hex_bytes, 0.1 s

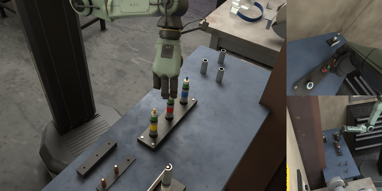R 89 611 648, 6 100 4, -25 5 -97, 17, tips 19 38 149, 31 74 150, 8 74 150, -13 48 80. Base. Camera 767, 0 70 71, 100 0 0

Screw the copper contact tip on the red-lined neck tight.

8008008007FC7FD646DA6800800800800800800800800800800800800800800800
